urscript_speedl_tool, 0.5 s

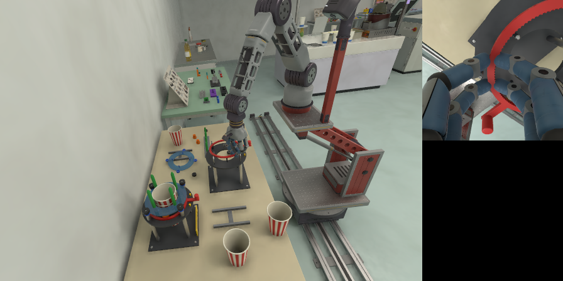R 59 622 795, -1 100 0, -74 -1 67, 2, tips 19 -9 145, 18 9 146, -18 8 146, -18 -9 146. Base. Camera 830, -6 56 82, 99 11 0

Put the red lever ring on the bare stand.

speedl(in_tool([0.000, 0.000, 0.051, 0.00, 0.00, 0.00]), a=5)
rq_move(255)
set_thumb([-0.001, -0.002, 0.001])
set_index([0.002, 0.000, -0.002])
set_middle([0.002, -0.002, -0.001])
set_ring([0.002, 0.001, 0.001])
set_base([0.000, 0.000, 0.000])
